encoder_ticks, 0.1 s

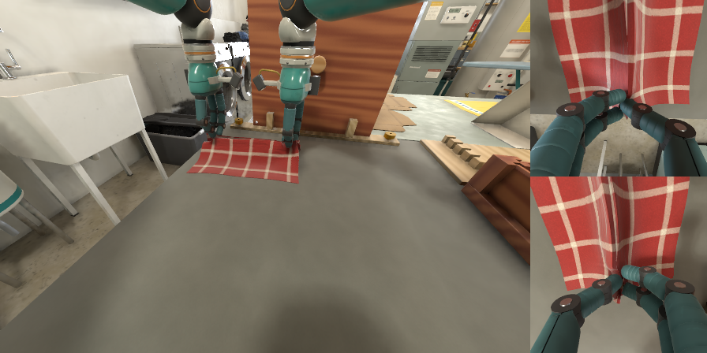R joints 89 19 -72 50 -99 84 -121, 572 -16 54, 0 0 -100, 98 -18 0, 0, tips 0 -5 145, 12 11 146, -12 9 147. L joints 92 37 -89 53 -81 75 -156, 605 171 56, 0 0 -100, -98 18 0, 0, tips 0 11 144, 12 0 145, -12 -2 146. Torso joints 475. Base. Head 5 38. Camera 194 7 239, 79 7 -62, 9 -100 0
3060,2261,1234,2612,925,2999,666,0,0,-5,145,12,11,146,-12,9,147,3097,2467,1037,2656,1125,2897,278,0,0,11,144,12,0,145,-12,-2,146,475,0,0,2048,2104,2480

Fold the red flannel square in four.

3060,2261,1234,2611,925,2999,665,0,0,8,139,12,4,143,-12,-4,142,3095,2467,1036,2659,1125,2895,279,0,0,1,139,12,7,142,-12,6,142,475,0,0,2048,2104,2480
